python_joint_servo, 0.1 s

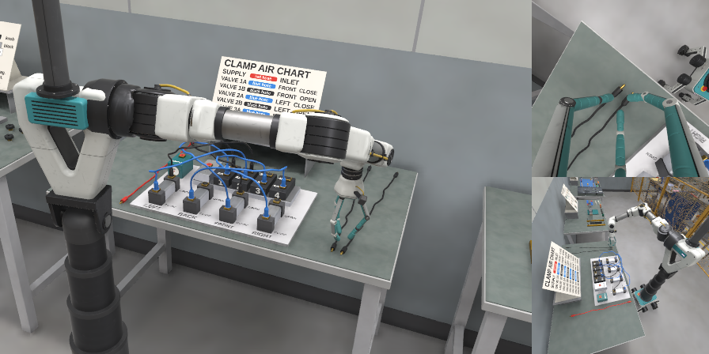R joints 70 100 -97 82 -82 63 72, 299 -669 901, 0 0 -100, 4 100 0, 30, tips 0 -21 200, 18 11 199, -18 11 200. Torso joints 453. Base. Camera -1025 -635 1803, 86 14 -48, 18 -98 5
arm.servo_j([1.214, 1.749, -1.695, 1.439, -1.438, 1.102, 1.262])
arm.gripper.move(0.030)
arm.move_thumb(0.000, -0.021, 0.200)
arm.move_index(0.018, 0.011, 0.199)
arm.move_middle(-0.018, 0.011, 0.200)
torso.move(0.453)
base.move(0.000, 0.000, 0.000)

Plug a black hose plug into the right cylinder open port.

arm.servo_j([1.201, 1.740, -1.712, 1.432, -1.433, 1.072, 1.269])
arm.move_thumb(0.000, -0.022, 0.200)
